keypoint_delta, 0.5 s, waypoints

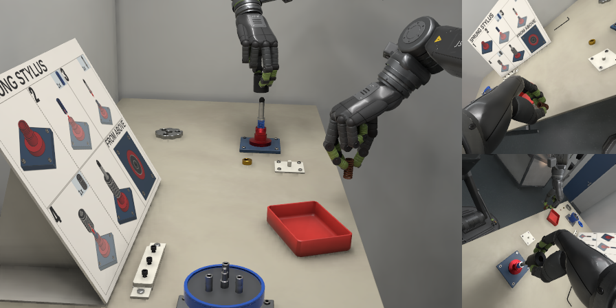R 75 270 1283, 0 100 -1, 33 -1 -94, 26, tips 15 25 124, 24 65 125, 7 67 125, -10 43 55, -22 42 51. L 209 336 955, 0 100 0, 99 0 11, 8, tips 15 -34 124, 24 -56 125, 6 -58 125, -10 -43 56, -22 -42 51. Base. Camera 427, 1 33 94, 100 -3 0

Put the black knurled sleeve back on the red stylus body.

R506537503498499481491499510t501518495i499493498m500490496r500500500l500500500 L500500500492500499508500501t501492498i500502499m500504498r500500500l500500500
